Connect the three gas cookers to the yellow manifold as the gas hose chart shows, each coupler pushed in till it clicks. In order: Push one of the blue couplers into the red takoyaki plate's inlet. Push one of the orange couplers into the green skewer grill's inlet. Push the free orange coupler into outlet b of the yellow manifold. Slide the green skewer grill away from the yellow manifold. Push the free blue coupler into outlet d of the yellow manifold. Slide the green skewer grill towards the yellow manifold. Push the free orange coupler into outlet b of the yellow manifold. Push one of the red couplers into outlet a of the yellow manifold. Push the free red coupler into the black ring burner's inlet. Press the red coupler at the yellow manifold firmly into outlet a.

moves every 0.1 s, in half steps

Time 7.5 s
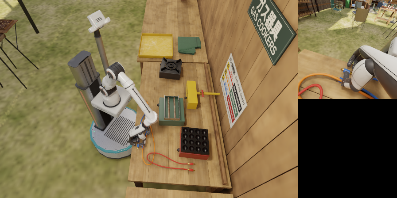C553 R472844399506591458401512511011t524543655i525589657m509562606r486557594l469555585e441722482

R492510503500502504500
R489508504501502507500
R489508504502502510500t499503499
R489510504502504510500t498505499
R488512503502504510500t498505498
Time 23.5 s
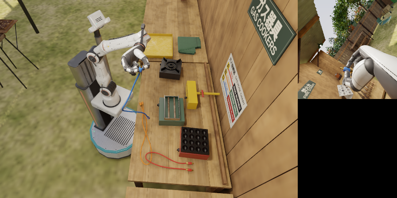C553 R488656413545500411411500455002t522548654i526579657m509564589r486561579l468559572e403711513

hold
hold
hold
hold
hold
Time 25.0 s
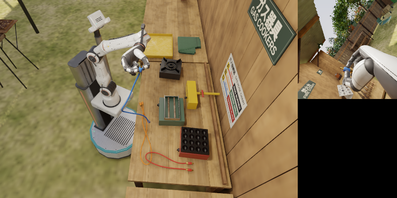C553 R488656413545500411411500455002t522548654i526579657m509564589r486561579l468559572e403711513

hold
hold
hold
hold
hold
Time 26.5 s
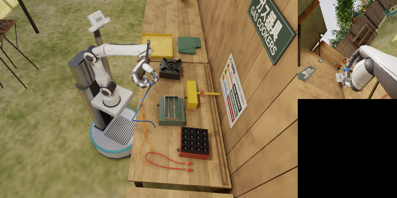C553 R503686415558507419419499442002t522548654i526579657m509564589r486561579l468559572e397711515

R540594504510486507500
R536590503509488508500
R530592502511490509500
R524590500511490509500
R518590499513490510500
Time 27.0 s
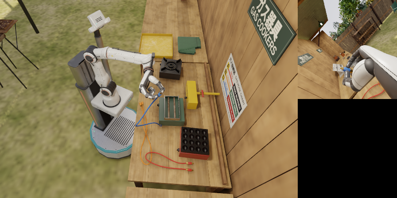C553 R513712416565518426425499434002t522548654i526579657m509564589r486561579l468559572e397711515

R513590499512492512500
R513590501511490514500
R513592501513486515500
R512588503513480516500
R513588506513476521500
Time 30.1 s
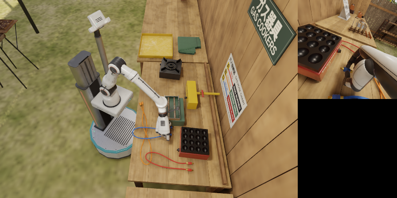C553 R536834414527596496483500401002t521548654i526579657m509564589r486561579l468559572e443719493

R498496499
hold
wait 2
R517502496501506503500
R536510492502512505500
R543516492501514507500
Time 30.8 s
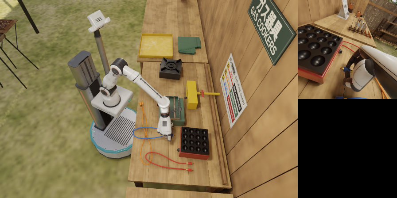C553 R540835413525597495479501402002t521548654i526579657m509564589r486561579l468559572e447722491

R535514495501512507500
R520506498
R504500500
hold
hold
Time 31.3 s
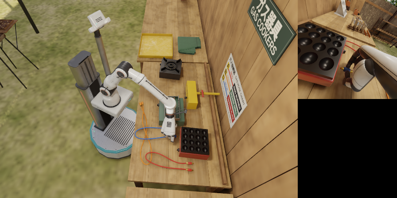C553 R545837412522597494473501404002t521548654i526579657m509564589r486561579l468559572e454726489

R510500498
R519502495
R514502497
hold
hold
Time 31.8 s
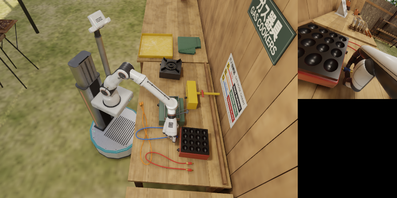C553 R548838412522597495473501404002t521548654i526579657m509564589r486561579l468559572e456728488

hold
hold
R502498501
R506496501
R509496500
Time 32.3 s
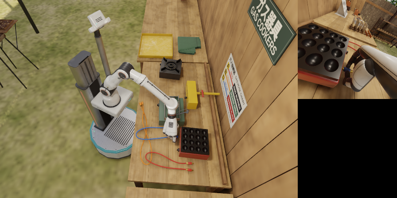C553 R548838412522597494473501404002t521548654i526579657m509564589r486561579l468559572e456728488

R508498497
R505498498
hold
hold
hold
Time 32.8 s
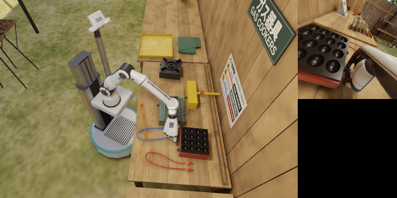C553 R549838411522597495473501404002t520548654i526579658m509564589r486561579l468559572e457729488

hold
R504496500501502498500
R504498500499502497500
R504498500499502497500
R504498500500504496500
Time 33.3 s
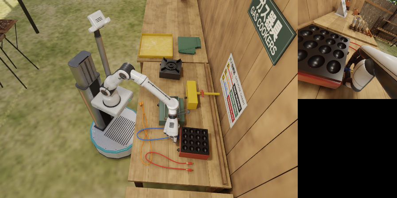C553 R550838411524597494472501404002t520548654i526579658m509564589r486561579l468559572e457729488

R507498499500506496500
R507496499499498502500
R510496498499492506500
R510496498500496504500
R509496500501504498500
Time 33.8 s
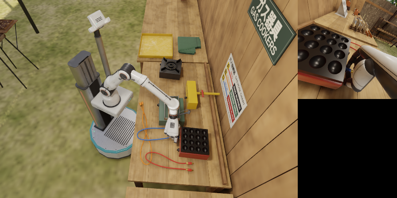C553 R551838411523597494472501404002t518548654i526579658m509564589r486561579l468559572e458730488

Rt507519491i504481488
hold
hold
R507496499498506495500
R507498499497508492500
R507496499498496495500
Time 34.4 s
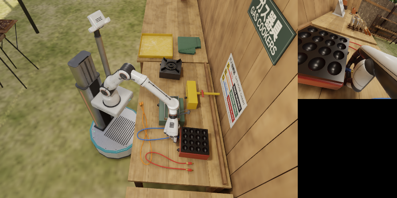C553 R551838411526596492468501405002t517548654i526579657m509564589r486561579l468559572e458729488

R508496497500484500500
R511494496500486509500
R511494496502496516500
R511494500502510510500
R511496500500518500500t509519492
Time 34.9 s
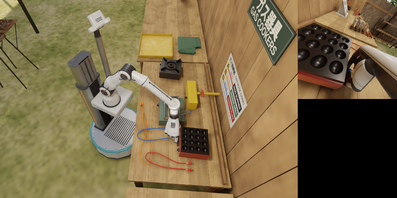C553 R551838411520598495471501404002t518549654i526579657m509564589r486561579l468559572e460731487

R509496500498510495500
R508496497498498495500
R506496496500494496500
hold
hold
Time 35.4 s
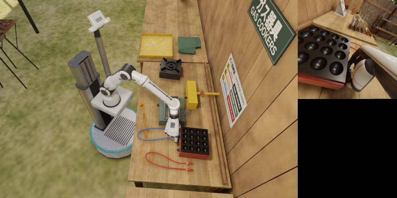C553 R552838411523597494470501405002t518548654i526579657m509564589r486561579l468559572e459730487

R501496498
R496498500t507514494i503486492
Rt502505498i501495497
Rt499500500i499500500
Rt499499500i499502500
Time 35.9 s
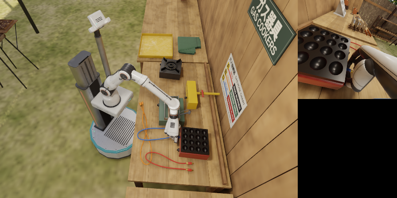C553 R551838411524597494470501405003t518547655i526579658m509564589r486561579l468559572e459730488

Rt500498500
Rt500498500i500502500
Rt501494500i499507499m500499503r500499502l500499502
Rt504493501i498510499m500499508
Rt505496500i499507499m500497510r500497509l501497507
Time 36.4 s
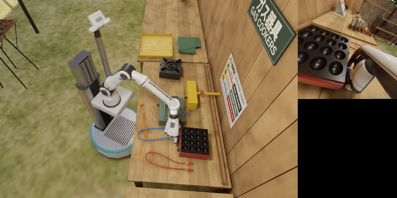C553 R551838411523597494470501405014t521540655i525589657m509563595r486560581l468558574e459730488

Rt504501500m500499510r500498506l501499504
R497498501500498500500t502504499m500500508r500496506l501498507
R497500501498490499500i500499500m500500503r500498505l501499506
R495502502498482499500t501502500m500500503
R495502502498478499500
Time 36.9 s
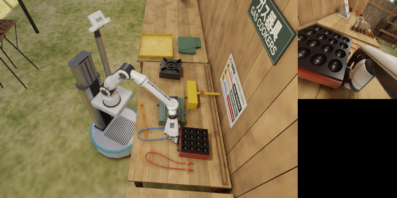C553 R551839411524597495479500402010t524544654i525589656m509561604r486556591l469555584e457729488

R495502502496478498500r500501502l501500501
Rr500501502
R497498501500496500500
hold
R498500499
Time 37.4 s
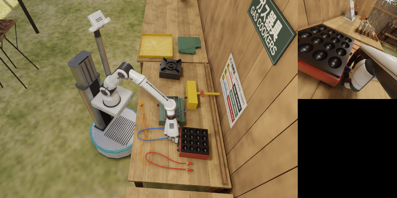C553 R551839412524597496487499401010t524544655i525589656m509561605r486557593l470555584e455727488

hold
Rt500505500i500495500
hold
Ri500495500
Rt501498500i501495500
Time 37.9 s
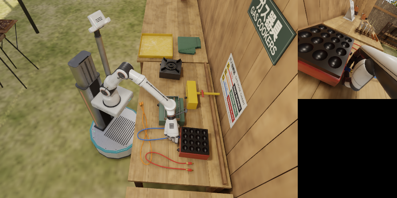C553 R551839412524597496487499401005t524547655i525584657m509561605r486557593l470555584e455727488

Ri501495500
Rt500500499i500499500
Rt501508497i501494496m500500498r500501498l500500499
Rt501515494i502488493m500500495r500500496l500500496
Rt502519492i503484491r500500496l501500496
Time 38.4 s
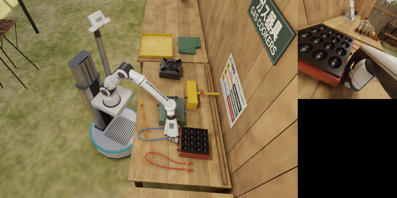C553 R551839411524597496487499401002t524548654i526581656m509562602r486557590l470555582e455727488

Rt502517492m500500495r500500496l501501496
Rt502518492i503483491m500500495r500500496l501501496
Rr500501496
Rm500500496r500501496l500501497
Rm500500496r499501496l500501497
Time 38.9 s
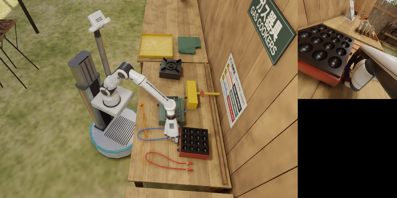C553 R551839411524597496487499401002t524549654i526581656m510562595r486558584l470557576e455727488

hold
Rm500501496r499501497l500501497
hold
hold
R500496500499502497500m500502499r500502499l500501499
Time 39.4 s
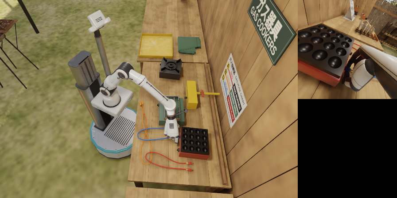C553 R551839411525597496487499401002t524548654i526581656m510563590r486559581l469558573e455727488

R504496500500506496500
R509496500499508497500
R512496498499508497500r500502499
R516496498501506498500
R516494498500504500500
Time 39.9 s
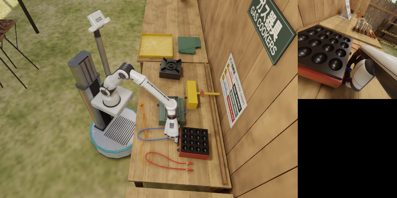C553 R552839411526596494480500402002t521549654i526581656m510564589r486561579l469559572e457728488

R516496498500502504500
hold
R513496499499500502500
hold
hold
hold
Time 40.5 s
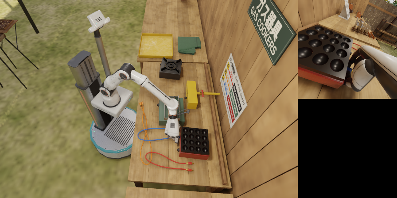C553 R552839411525597493478499403002t520549653i526581656m510564589r486561579l469559572e458729488

R504496500500494500500
R497496501500490500500
R490496502499490502500
R488496503499492502500
R488496502502496501500
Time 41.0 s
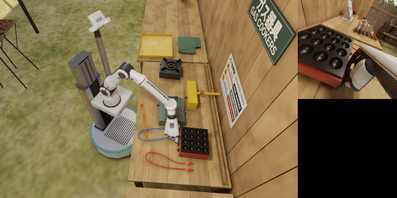C553 R552839412525597495484499401003t523549654i526581656m510564589r486561579l469559572e456728488

R490496502502498501500
hold
hold
R496498498t501514494i503487493
R501498498t500505498i501495498
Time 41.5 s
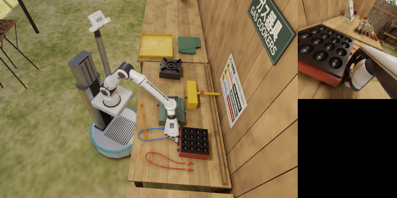C553 R551839412524597496485499401003t524549654i526581656m510564589r486561579l469559572e456728488

Rt500499500i499500500
R500496500t501499500i499501500
Rt501498500i500502500
Rt501498499i500502499
Rt500495499i499507499m500499502r500499502l500499502
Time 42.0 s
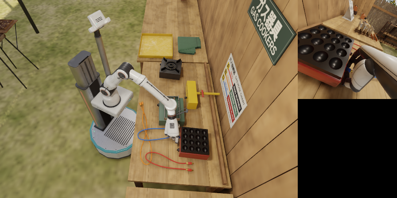C553 R552838411524597496485499401008t524545654i526584656m510564589r486561579l469559572e456728488

Rt500494500i499508499m500499508r500500505l500500504
Rt500497500i499506500m499499508r500497508l500499505
Rm499500509r500498504l501497508
Rt500501501m500499507r500496506
R497494501m500498506r500497505l501500503
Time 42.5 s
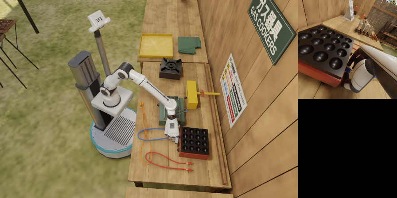C553 R552838411524597496485499401014t524541655i524592656m509562602r486557589l469556582e456728488

R495472502m500499504l501500503
R490446502r500500503
R481424505499494497500r500501502
R472418510501484498500r500501502
R460422517501474498500t500502499i500498500r500501500
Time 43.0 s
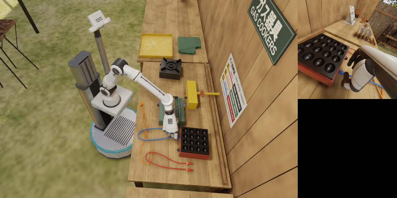C553 R547821413526596497493499400014t524542655i524592656m509561605r486557593l470556584e446721492

R452434520502468496500t500501499r500501501
R447436521501464494500t500502499r500501500
R449436521501462494500t500501500r500500501
R450444524503464497500i500498499r500500499
R452450525504464500500t501503499i501496498m500500496r500500496l500500497
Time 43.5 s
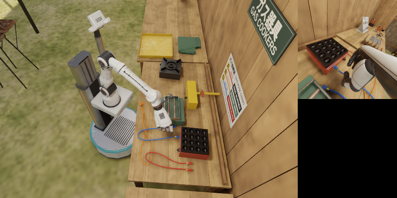C553 R534805420529595507527499404011t524544654i525590656m509561605r486557593l470556584e424712501

R451458531506464501500t500499500i500499500m500500501r499500500l500499500
R450470539507466503500t500499501i500501501
R450478546507464505500
R451484548508464508500m500501501r500500501
R450490550509464508500
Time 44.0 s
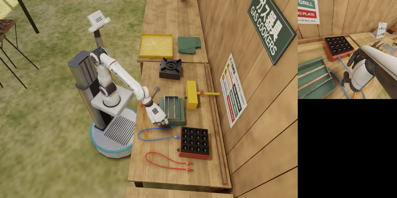C553 R520799432520596520557505418011t524543655i525590657m509562605r486557594l469555584e411711510

R448494554510464511500
R450494555510464511500
R449492556510464511500
R449492556510464511500
R449494556510462511500
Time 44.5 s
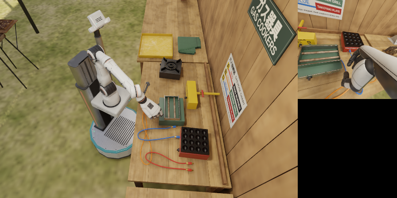C553 R506797448503595530580516442012t524543655i525590657m509562605r486557594l469555584e404711516

R453502558512462507500
R457510560511462505500
R462518558507464499500
R467524555505464493500
R471532553507464490500
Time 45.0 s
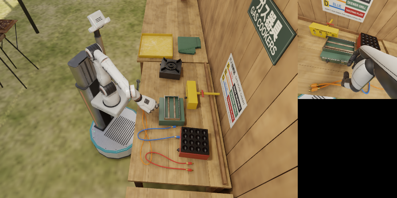C553 R495801464493594533595516474012t524543655i525590657m509562605r486557594l469555584e399712521

R473540552507464488500
R476542551506466487500
R476542551504468486500
R478538545504472486500
R482534542505474489500
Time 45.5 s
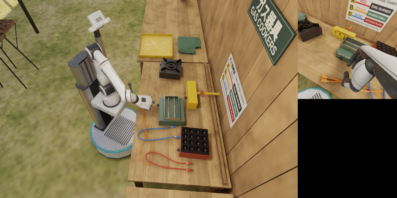C553 R489812477495594533600503504012t524543655i525590657m509562605r486557594l469555584e398712524

R485526535504478491500
R488520528505482493500
R491514516503490497500
R496506505503496499500
hold
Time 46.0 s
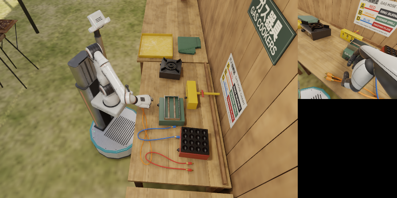C553 R486816482496594535599499516012t524543655i525590657m509562605r486557594l469555584e399712523

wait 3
R500500500
hold
R500500500
R500500500
hold
hold
B497501500
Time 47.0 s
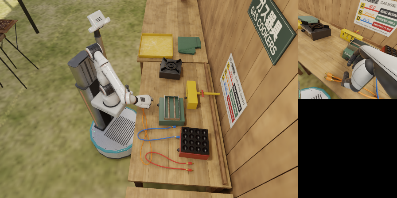C553 R486816483496594535599499516012t524543655i525590657m509562605r486557594l469555584e400712523

B487504500
B472508500
B460512499
B455514499
B460513500
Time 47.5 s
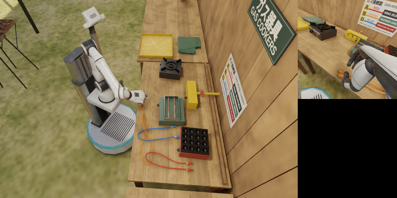C553 R473816496496594535599499516012t524543655i525590657m509562605r486557594l469555584e388712535

B472509500
B487504500
hold
hold
R513518506504504502500 B499500500
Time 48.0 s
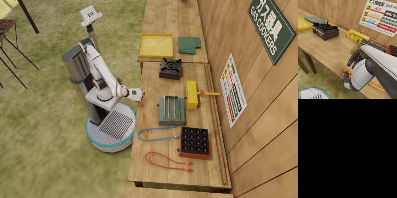C553 R470817500496594535599499515012t524543655i525590657m509562605r486557594l469555584e382712540

R524536515506508502500
R531548520507510503500
R534552517507512503500
R534554517507514503500
R532550516506512502500
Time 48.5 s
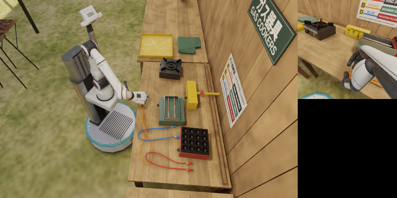C553 R479831505495590543600503505012t524543655i525590657m509562605r486557594l469555584e389711531

R525540513504510502500
R519532511504508502500
R510518507503506499500
hold
hold
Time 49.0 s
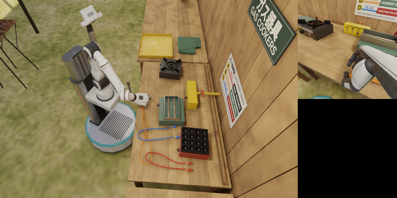C553 R482836507496589545600504501012t524543655i525590657m509562605r486557594l469555584e395711526

hold
R499512502503504499500
R498526504505508498500
R498534506506508496500
R498532506506508496500
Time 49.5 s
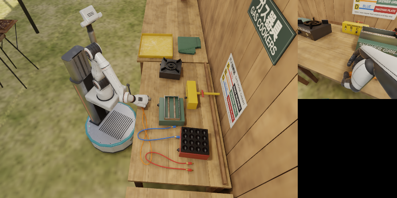C553 R482842508500587549600502496012t524543655i525590657m509562605r486557594l469555584e397711523

R499526502505508498500
R501520498
R504514495
R508506492
R512502492t500500499
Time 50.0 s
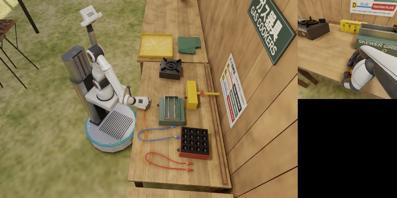C553 R484846507502586550600502493012t525543655i525590657m509562605r486557594l469555584e402712519

R518502493l501501501
R523502497
R526500500
R526500500t499501500
R523498501
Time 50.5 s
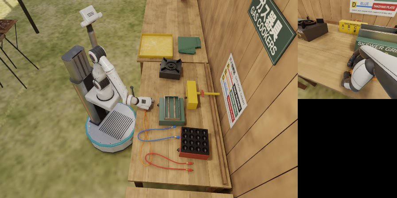C553 R490846507501587550600502493011t525543654i525589656m509562605r486557594l470556585e406713516

R507494499501500498500
R490492493500500496500
R487490485500498496500
R493490477
R499492473501496498500
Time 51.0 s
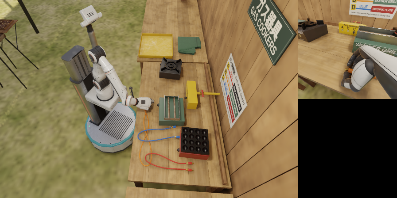C553 R490844503503587550600500494011t524543655i525590657m509562605r486557594l470556585e405713516

R499492473501496498500
R499496482
hold
hold
hold
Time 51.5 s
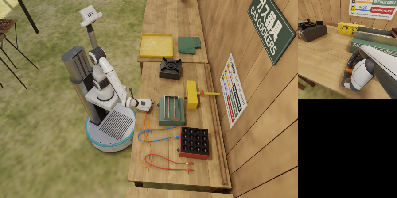C553 R490844500503586550600499496011t524544654i525590657m509562605r486557594l470556585e406713514

hold
R503502499500496500500
R505504498501494503500
R508506497500494504500
R508506497
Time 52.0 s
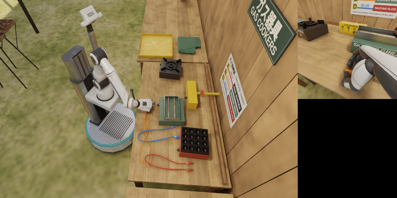C553 R491844500499586550600502500011t525544654i525590657m509562605r486557594l470556585e408714512

R508508497501496503500
R509508495501494503500
R511508496500498500500t498499501
R511508494500502496500t497499501
R509508495501504494500t496499501
